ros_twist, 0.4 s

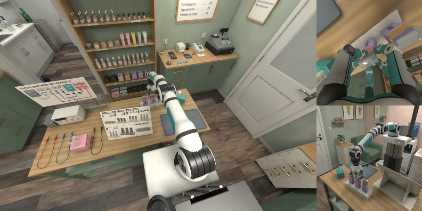R 777 37 169, -7 0 -100, 100 6 -7, 21, tips 0 -20 144, 27 -7 146, 10 15 143, -10 15 143, -28 -8 146. Base. Head -14 53. Camera 14 169 1002, 59 -15 -80, -25 -97 0

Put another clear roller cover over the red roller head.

twist: {linear: {x: -0.001, y: 0.000, z: -0.007}, angular: {x: 0.00, y: 0.00, z: 0.00}}
gripper: {position: 0.006}
thumb: {thumb_x: 0.000, thumb_y: 0.000, thumb_z: 0.000}
index: {index_x: 0.004, index_y: 0.003, index_z: 0.006}
middle: {middle_x: -0.010, middle_y: -0.003, middle_z: -0.008}
ring: {ring_x: 0.005, ring_y: -0.002, ring_z: -0.003}
little: {little_x: -0.005, little_y: 0.005, little_z: 0.006}
cmd_vel: {linear: {x: 0.000, y: 0.000}, angular: {z: 0.000}}
head: {pan: 0.00, tilt: 0.00}
